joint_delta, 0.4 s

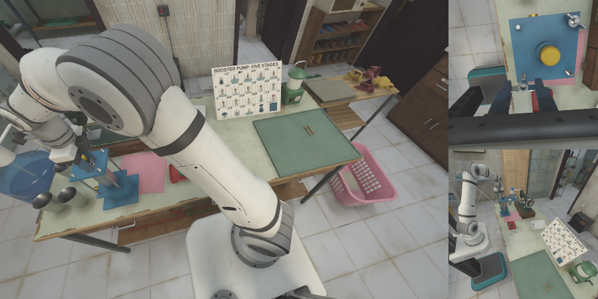R joints -53 29 90 0 61 -35, 407 455 310, 0 0 -100, 100 -5 0, 35. Torso joints 580. Base. Camera -6 129 801, 56 -17 -81, -30 -96 0

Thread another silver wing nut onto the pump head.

R500506507501486496465 B500500500
